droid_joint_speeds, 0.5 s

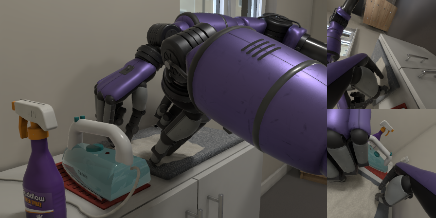R joints -37 142 55 76 113 -47 -8, 1024 -383 849, 10 -14 -98, 82 58 0, 5, tips 26 59 218, 28 104 219, 11 76 126, -17 71 112, -37 69 101. L joints 107 -1 -67 61 100 -66 -79, 902 -252 847, 47 -34 -81, 58 82 0, 18, tips 25 -52 218, 26 -116 221, 11 -76 129, -17 -71 115, -37 -68 105. Torso joints 129. Camera 949 470 1112, -6 -98 -20, -100 7 -1

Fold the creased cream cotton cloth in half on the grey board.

[0.00, 0.00, 0.00, 0.00, 0.00, 0.00, 0.00, 0.95, -0.002, -0.006, 0.000, -0.001, 0.003, -0.001, 0.000, 0.000, 0.006, 0.000, 0.000, 0.003, -0.001, 0.000, 0.004, -0.01, -0.01, 0.00, -0.02, 0.00, 0.00, -0.01, 1.00, 0.004, -0.047, -0.014, 0.009, 0.056, -0.016, 0.001, 0.001, -0.021, 0.000, 0.000, -0.018, 0.002, -0.002, -0.016, 0.000]
